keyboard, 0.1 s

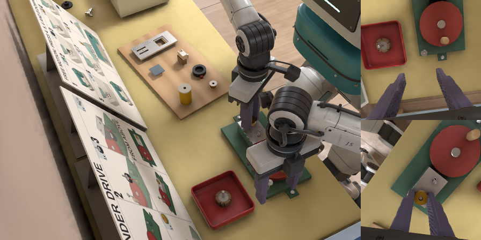R 101 875 675, 0 100 0, -57 0 -82, 25. L 133 836 462, 0 100 0, 90 0 43, 62. Base. Camera 931, -6 79 61, 100 8 0

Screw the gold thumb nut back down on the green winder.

R> e2 z11
